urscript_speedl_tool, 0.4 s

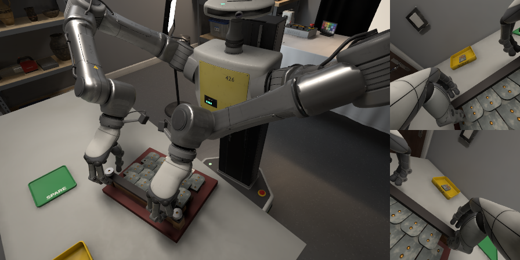R -261 509 420, 0 100 1, -52 0 -85, 30, tips 15 27 134, 25 74 136, 7 74 135, -11 44 70. L -91 510 314, -1 100 1, 53 -1 85, 35, tips 14 -22 134, 25 -74 135, 7 -74 135, -11 -44 70. Base. Camera 589, -2 64 77, 100 4 0

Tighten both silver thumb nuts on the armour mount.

speedl(in_tool([-0.010, -0.003, -0.044, -0.01, 0.00, -0.24]), a=5) # right
rq_move(171) # right
set_thumb([0.000, 0.000, 0.000]) # right
set_index([0.000, 0.005, -0.001]) # right
set_middle([0.000, 0.000, 0.000]) # right
set_ring([0.000, 0.000, 0.000]) # right
speedl(in_tool([-0.019, -0.001, -0.040, 0.00, 0.01, -0.26]), a=5) # left
rq_move(170) # left
set_thumb([-0.001, -0.007, 0.001]) # left
set_index([0.000, -0.005, 0.000]) # left
set_middle([0.000, -0.005, 0.000]) # left
set_ring([0.000, 0.000, 0.000]) # left
set_base([0.000, 0.000, 0.000])
